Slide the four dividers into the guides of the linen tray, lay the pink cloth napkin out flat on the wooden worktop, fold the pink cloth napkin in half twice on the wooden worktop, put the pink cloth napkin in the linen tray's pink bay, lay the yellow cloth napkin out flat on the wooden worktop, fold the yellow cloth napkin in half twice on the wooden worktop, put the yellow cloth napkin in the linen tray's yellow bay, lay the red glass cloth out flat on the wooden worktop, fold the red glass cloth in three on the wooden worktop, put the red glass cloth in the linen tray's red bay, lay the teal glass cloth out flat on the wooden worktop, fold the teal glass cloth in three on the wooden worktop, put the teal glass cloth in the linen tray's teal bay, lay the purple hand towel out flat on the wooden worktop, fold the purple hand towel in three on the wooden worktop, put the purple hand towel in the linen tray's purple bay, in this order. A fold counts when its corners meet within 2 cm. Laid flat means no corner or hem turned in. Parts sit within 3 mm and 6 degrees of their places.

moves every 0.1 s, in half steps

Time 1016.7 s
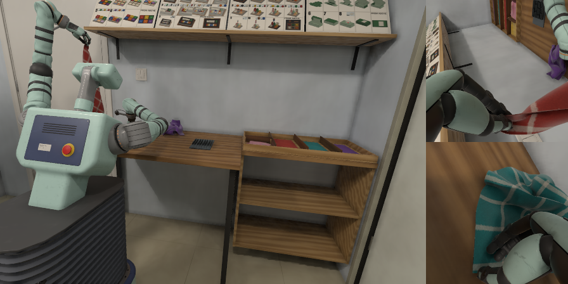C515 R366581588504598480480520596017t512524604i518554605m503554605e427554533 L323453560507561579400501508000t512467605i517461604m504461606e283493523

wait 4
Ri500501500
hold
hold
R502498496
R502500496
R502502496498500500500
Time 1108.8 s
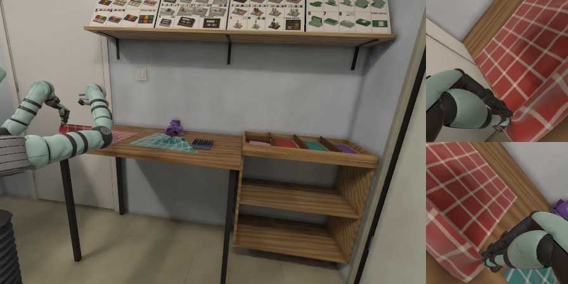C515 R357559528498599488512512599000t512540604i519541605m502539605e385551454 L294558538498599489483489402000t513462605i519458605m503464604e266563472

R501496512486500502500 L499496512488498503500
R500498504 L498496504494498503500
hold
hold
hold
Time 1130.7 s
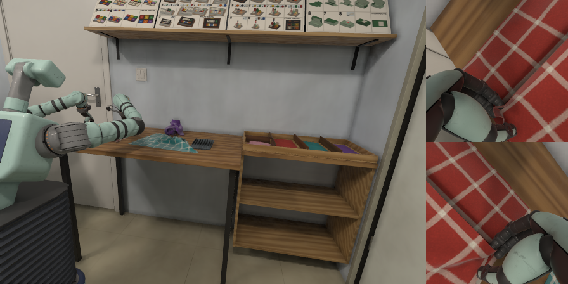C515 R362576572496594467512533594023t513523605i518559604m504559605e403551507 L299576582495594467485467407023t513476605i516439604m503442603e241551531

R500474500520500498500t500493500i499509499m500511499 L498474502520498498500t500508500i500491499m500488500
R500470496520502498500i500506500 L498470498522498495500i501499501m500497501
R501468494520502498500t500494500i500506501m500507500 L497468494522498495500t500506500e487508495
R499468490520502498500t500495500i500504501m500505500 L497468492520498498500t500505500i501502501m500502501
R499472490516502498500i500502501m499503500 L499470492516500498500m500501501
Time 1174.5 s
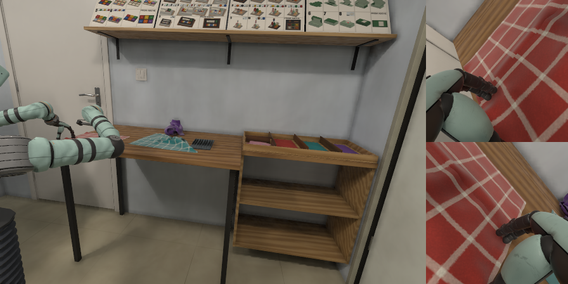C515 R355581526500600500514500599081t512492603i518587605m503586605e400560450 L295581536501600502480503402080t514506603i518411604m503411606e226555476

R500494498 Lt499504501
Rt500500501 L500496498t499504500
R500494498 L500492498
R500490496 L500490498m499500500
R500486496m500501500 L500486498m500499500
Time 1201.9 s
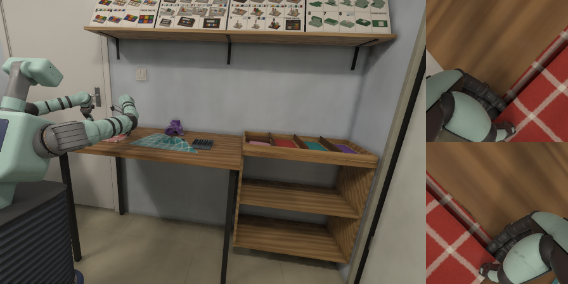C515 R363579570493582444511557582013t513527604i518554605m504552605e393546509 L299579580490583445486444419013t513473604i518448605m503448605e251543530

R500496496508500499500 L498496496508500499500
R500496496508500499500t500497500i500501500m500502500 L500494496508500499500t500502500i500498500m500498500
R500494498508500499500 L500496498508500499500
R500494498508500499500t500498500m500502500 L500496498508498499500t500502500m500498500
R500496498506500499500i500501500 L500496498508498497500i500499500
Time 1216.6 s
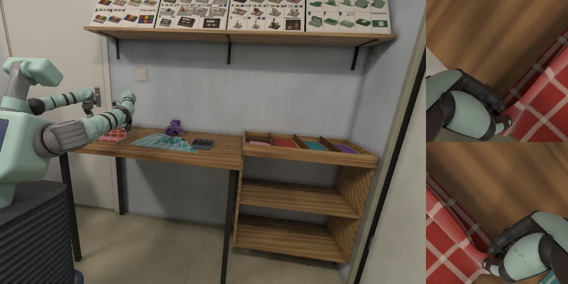C515 R362573571491574434509567574000t513535603i518547605m504546604e383539511 L299572580489575434488434426000t514465603i518453605m504452605e261537529

R501494492 L499494492
R501492488502500500500 L499490490502500500500
R500488484504500500500 L496486486504500500500
R498484482504500500500 L496484484504500500500
R498482482504500500500e514508496 L496482482506500499500
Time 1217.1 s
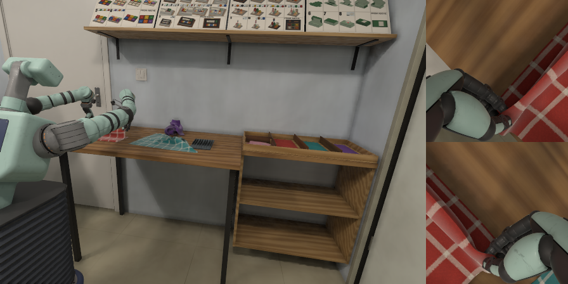C515 R362571569492576436510565575000t513535603i518547605m504546604e388539510 L299570578489576436488435425000t514465603i518453605m504452605e257536529

R498482482506500499500 L496482482506500499500
R498482480506500501500 L496482482506500499500
R500480480506500501500 L496480482506500499500
R498478480506500499500 L496478480506500499500
R498480480506500499500 L496480482506500497500
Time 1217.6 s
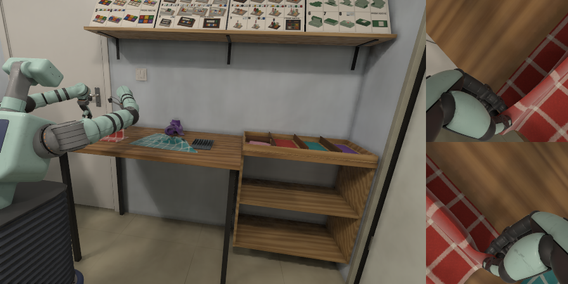C515 R362566564492580441510560580000t513535603i518547605m504546604e395538508 L298565574489581442487441420000t514465603i518453605m504452605e249534529

R498482482506500499500 L496482482506500497500
R498482482506500499500 L498482482506500499500
R498482484506500499500 L498482482506500499500
R498486486506500499500 L498486484506500499500
R499490488 L499490488
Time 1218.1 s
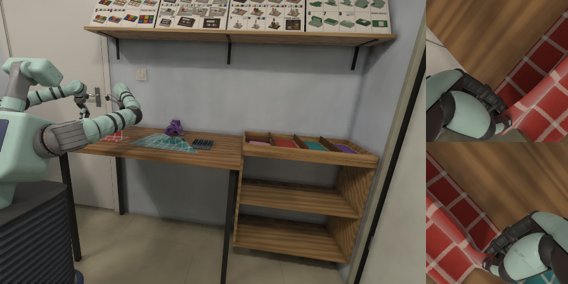C515 R361563561493584446510555583000t513535603i518547605m504546604e400537506 L298562571490584446487446417000t514465603i518453605m504452605e243532528

hold
hold
R500496498
hold
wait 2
R500496500 L500496500
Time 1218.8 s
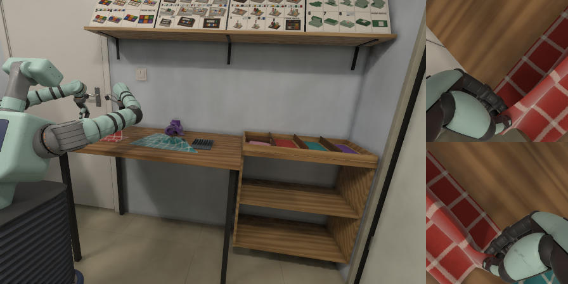C515 R361562560493584446510555583000t513535603i518547605m504546604e401537505 L298562570490584446487446417000t514465603i518453605m504452605e243532528

hold
hold
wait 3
R500498498 L500496498
hold
L500498498
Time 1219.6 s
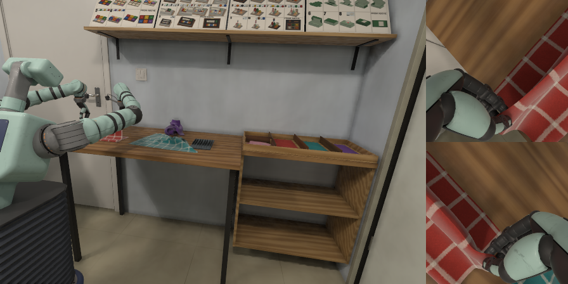C515 R361563561493584445510555583000t513535603i518547605m504546604e400537506 L298562570490584446487446417000t514465603i518453605m504452605e243532528

R498500500 L500502500498500500500
R498506504496500500500 L500506502
R499508506494500501500 L499510506496500500500
R501510508494500501500 L499512510494500501500
R501510508494500501500 L501512510492500501500
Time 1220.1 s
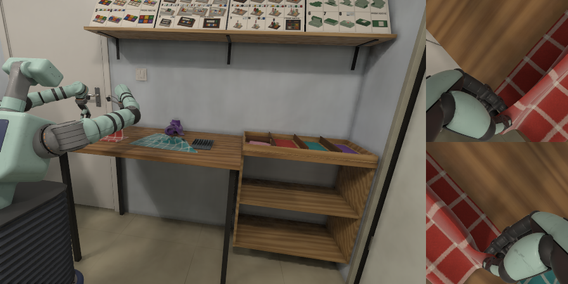C515 R361565563493581442510558581000t513535603i518547605m504546604e397537507 L298564572490582443487443419000t514465603i518453605m504452605e246533528

R499512506494500501500 L501512510494500501500
R501512508494500501500 L501514508494500501500
R501512508494500501500 L501514508494500501500
R501512508496500500500 L503512508494500501500
R501514506496500500500 L503512506496500500500
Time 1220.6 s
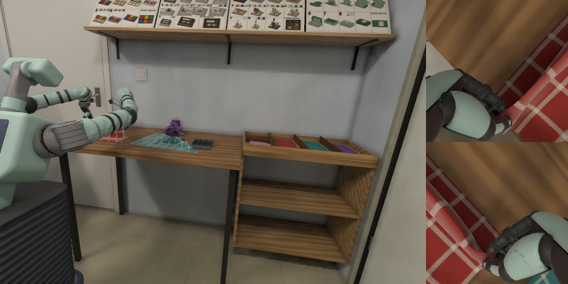C515 R361569566492578437509563577000t513535603i518547605m504546604e392539509 L298569576489578438487437424000t514465603i518453605m504452605e252535529

R501514506494500501500 L501512506496500500500
R500512504494500501500 L498510504496500500500
R500508502 L500508502496500500500
R500506500498500500500 L500506500
L500502498
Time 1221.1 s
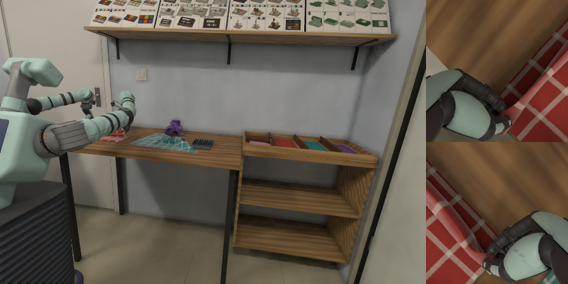C515 R362573568491575434509567574000t513535603i518547605m504546604e387540511 L299572578489575435488434426000t514465603i518453605m504452605e257537529

hold
hold
hold
hold
R499488488504500500500 L499488490502500500500
R498478480508500499500 L498478484506500499500
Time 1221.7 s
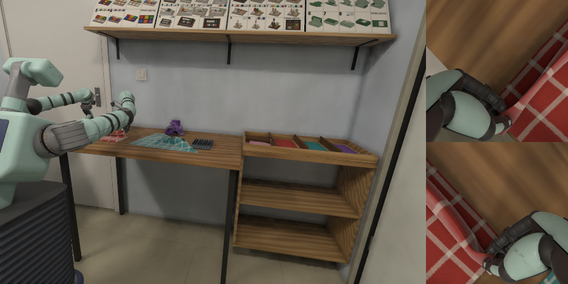C515 R361572568492575434509566574000t513535603i518547605m504546604e389540510 L299572578489575435488434426000t514465603i518453605m504452605e256537529

R499472476510502499500 L495470476510500499500
R499468474512502499500 L495468472512500499500e468498498
R497464472514500498500 L494466470512500499500
R496464470514500498500e525496489 L494466470512500497500
R496468468514500498500e527498489 L496468468512500497500
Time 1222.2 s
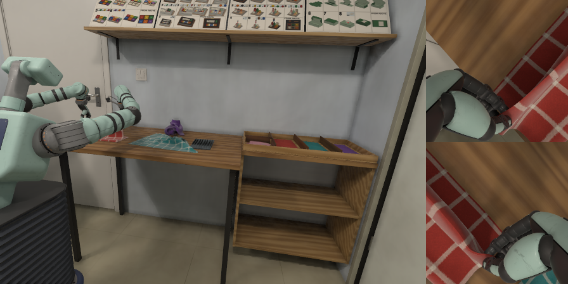C515 R361565561493583444511556582000t513535603i518547605m504546604e399538506 L298564571490583444487444419000t514465603i518453605m504452605e244534528

R496470466514500498500e529494486 L496468466514500498500
R496470464514500498500e529494486 L494470464516500498500
R494468464516500498500 L494470464516500496500
R493472463518500498500 L496472464516500496500
R495472462518500498500 L495472462518500496500
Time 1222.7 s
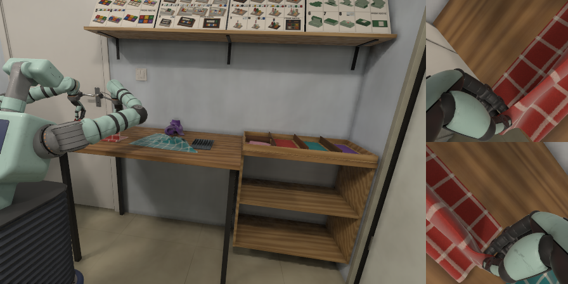C515 R359558553495591459512542590000t513536603i518547605m504546604e409535501 L296557563493590458485457411000t514465603i518453605m504452605e233531525

R495480460518500498500 L495480460520500498500
R495484460520500498500 L493488461520500498500
R495490460520500498500 L493492461520500496500
R495494460520500498500 L493492461520500496500
R496496466516500498500e517512488 L494494464518500498500
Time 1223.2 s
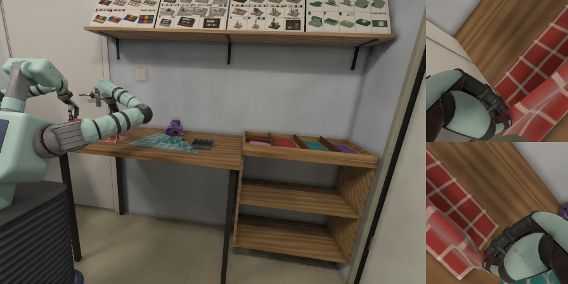C515 R358555543497597477513523597000t513536603i518547605m504546604e417533494 L295555553496597477484477404000t514465603i518453605m504452605e223529521

R497498472512500499500 L496496470512500499500
R496498482 L498496484
L499498494500500500500
hold
hold
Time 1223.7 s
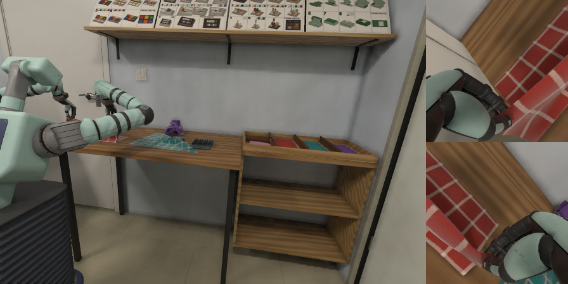C515 R358555539498598482513518598000t513536603i518547605m504546604e418534493 L294555549497598483484482403000t514465603i518453605m504452605e221528520

hold
hold
hold
hold
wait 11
R502492498 L500492496
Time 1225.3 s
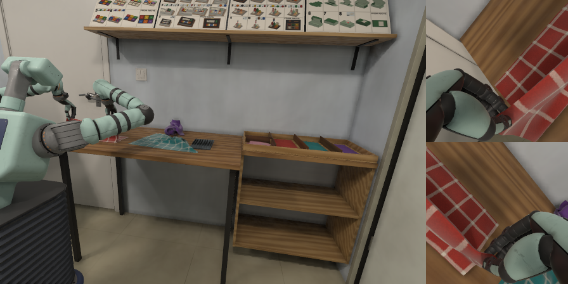C515 R358555539498598482513518598000t513536603i518547605m504546604e418534493 L294554549496598482484482403000t514465603i518453605m504452605e221528520

R502486498 L500488496
R500482496 L501484494
R500480496 L501482492502500500500
R500482496 L499482492
R500488496 L499486494
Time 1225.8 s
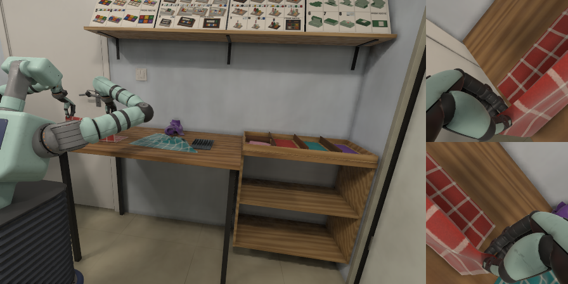C515 R358551539498598482513518598000t513536603i518547605m504546604e418531492 L294551548497599483484483403000t514465603i518453605m504452605e221526519

R500492496 Le505510505
hold
L500496498
hold
hold
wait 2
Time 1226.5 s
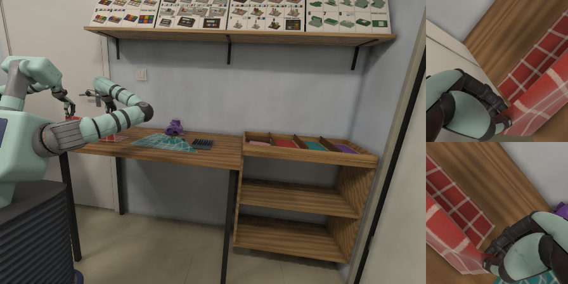C515 R358551539498598482513518598000t513536603i518546605m504546604e418530492 L294551548497599483484483403000t514465603i518453605m504452605e222526519

R503496506498500500500 L501498506496500500500
R504496514494500501500 L502498514492500501500
R503500522488500501500 L502498520488500501500
R503500526486498504500 L503498522486500502500
R503500526486498504500 L503500524486500502500
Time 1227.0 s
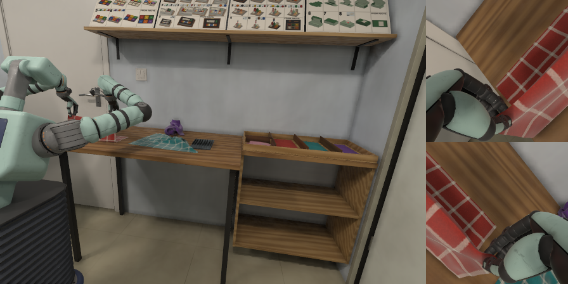C515 R359551544496596473512527595000t513536603i518546605m504546604e416531494 L295551553495596473484473405000t514465603i518453605m504452605e225526521

R503504524486500502500 L505502526486500502500
R503506524486500502500 L505504526486500504500
R503508524486500502500e477516523 L503506526488500503500
R503510524488500501500 L503508526488500501500
R501512526488500501500 L503512528488500501500
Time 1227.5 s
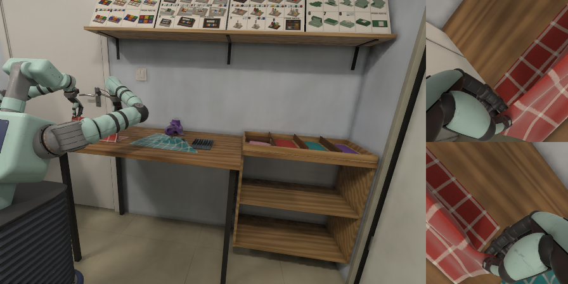C515 R359554551495592461511540591000t513536603i518546605m504546604e410533499 L296553560493592461485461409000t514465603i518453605m504452605e232528524

R503508526488500501500 L503510524488500501500
R503512522490500501500 L502514520488500501500
R502516520490500501500 L504516520490500501500
R505518522490500501500 L504518520490500503500
R504518520490500501500 L502518520490500503500
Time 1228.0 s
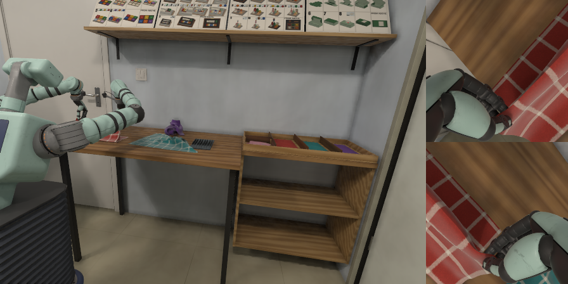C515 R360558558493587450510550586000t513536603i518546605m504546604e404535503 L297558566491587451486450415000t514465603i518453605m504452605e239530527

R504516518490500501500 L502518520490500501500
R502518518490500501500 L502518518490500501500
R502520518490500501500 L502520516490500501500
R502520516490500501500 L502520516490500501500
R502520514490500501500 L502520516490500503500
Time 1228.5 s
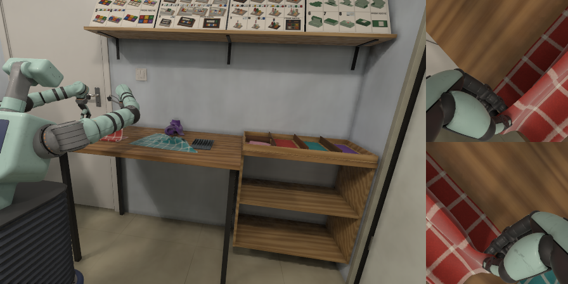C515 R361565564492580440509560579000t513536603i518546605m504546604e397537507 L298564573490580441487440421000t513465603i518453605m504452605e246533528

R501522512490500499500 L502520516490500503500
R501522512492500499500 L502520514492500501500
R501520512494500501500 L501520512494500501500
R501518510496500500500 L501518510496500500500
R501516508496500500500 L501516506496500500500
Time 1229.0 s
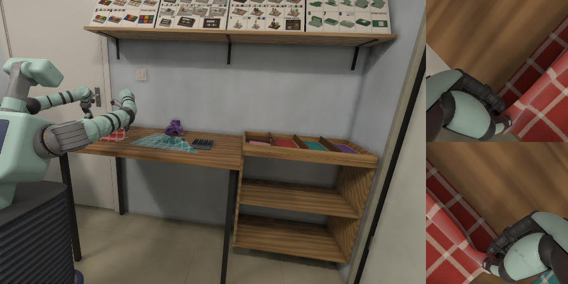C515 R362571568491575434509566574000t513536603i518546605m504546604e389539510 L299570577489575435487434426000t513465603i518453605m504452605e255536529

R498512504 L500512504
R498504500 L500506500
hold
R499496494
hold
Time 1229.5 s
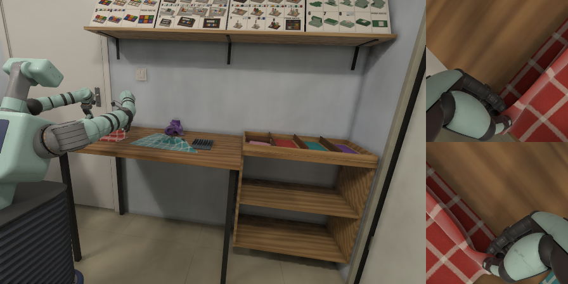C515 R362573569491575434509567574000t513536603i518546605m504546604e387540511 L299572578489575434488433426000t513465603i518453605m504452605e257537530

hold
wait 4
R501500494 L500500498
R502504496 L500506500
R502506500 L500510502500500502500
R500508502498500498500 L500510502
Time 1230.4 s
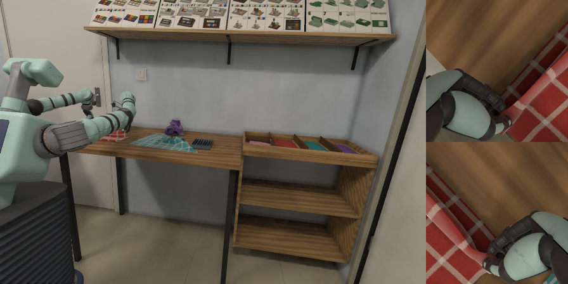C515 R362574569491575434509567574000t513536603i518546605m504546604e387541511 L299574579489575434488433426000t513465603i518453605m504452605e259538530

R500510502 L500510502
R502510502 L498512502
R504510500502502500500 L498512502502500500500
R502510498504502500500 L500510500
R502508498504500500500 L500508498502500500500
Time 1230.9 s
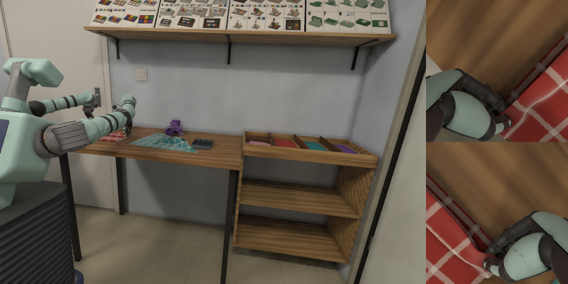C515 R363578571491575434510567574000t513536603i518546605m504546604e384543512 L299578581489575435488434426000t513465603i518453605m504452605e262540530

R502506498 L498506498
L498502496502500500500
hold
R499496494
hold
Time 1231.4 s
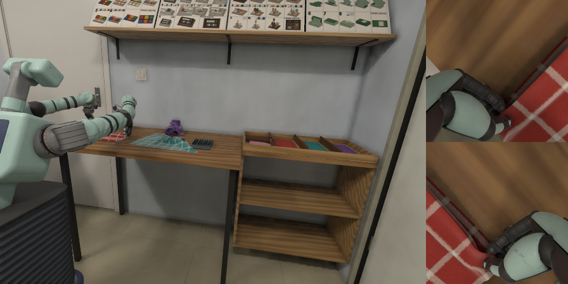C515 R363579572491575435510566575000t513536603i518546605m504546604e384543512 L299579581488575435488434425000t513465603i518453605m504452605e261541530

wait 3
L497496492
hold
hold
L499498492
hold
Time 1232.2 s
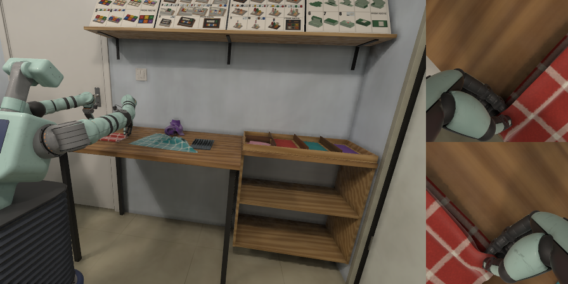C515 R363579572491575435510566575000t513536603i518546605m504546604e384543512 L299579581488576435488434425000t513465603i518453605m504452605e260541530

hold
R499496494504500500500 L499494494504500498500i499507498
R499498494506500499500t501504498i500495498m499500500 L501494494506500497500t500496498i499504498m500502499
R499498494508500499500t500498501i500500499m500502501 L500496496508500497500t500502500i499500500m500499500
R499496494508498499500t500493501i500504500m500504501 L500496496508500499500t499506501i500496500m500497500
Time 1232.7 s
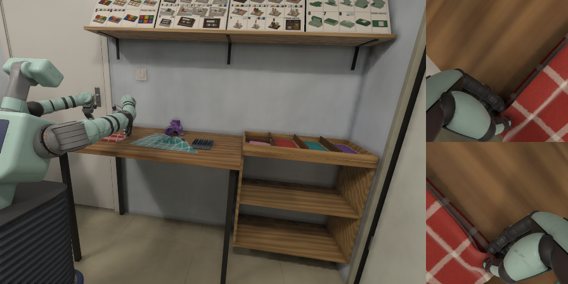C515 R363579572492578438510563577000t513535603i518547605m503547604e387544511 L299579581490578438487438423000t513466603i518453605m504452605e257541530

R500496496508500499500t500491501i500505501m500505501 L500496496508500499500t499508502i500495501m499496501
R500496498508500499500t500493501 L500494498508500499500m499496500
R500494496508500501500i500503500m500503500 L500494496508500497500t500505500i500497500m500497500
R500494496508500499500t500497500i500503500m500503500 L500496496508500497500t500502500i500498500
R500496496508500499500 L500496496506500499500t500502500i500498500m500498500
